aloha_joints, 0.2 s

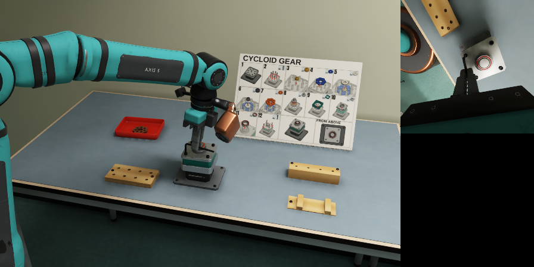R joints 43 3 105 4 79 66, 500 -388 139, -4 14 -99, 94 -34 -8, 4. Camera -499 -557 749, 86 14 -49, 15 -99 -1
[0.752, 0.051, 1.836, 0.078, 1.375, 1.150, 0.04]

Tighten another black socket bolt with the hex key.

[0.752, 0.044, 1.847, 0.079, 1.367, 1.228, 0.00]
